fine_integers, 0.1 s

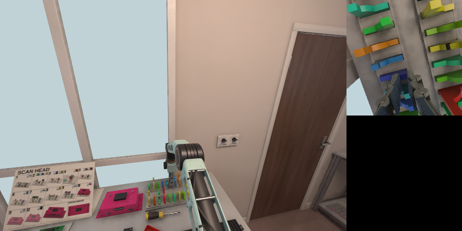R 676 4 64, 0 0 -100, -100 0 0, 13. Base. Camera 11 117 757, 94 -18 -28, -19 -98 0
67605,443,6382,-22177,22217,4,1314,0,0,0

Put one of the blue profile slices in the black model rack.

67595,440,6885,-22188,22227,1,847,-4,-2,0
